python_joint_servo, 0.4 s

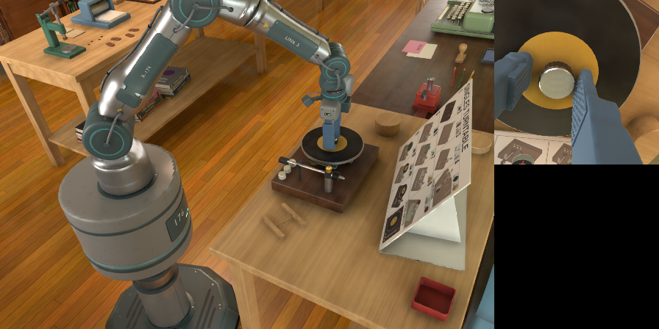R joints -21 37 92 8 47 25, 591 243 108, 2 12 -99, 16 98 12, 43. Torso joints 138. Base. Camera 662 -810 876, -24 73 -63, 97 23 -10
arm.servo_j([-0.368, 0.651, 1.605, 0.138, 0.828, 0.441])
arm.gripper.move(0.043)
torso.move(0.138)
base.move(0.000, 0.000, 0.000)

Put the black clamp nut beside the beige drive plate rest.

arm.servo_j([-0.372, 0.639, 1.630, 0.097, 0.770, 0.897])
arm.gripper.move(0.029)
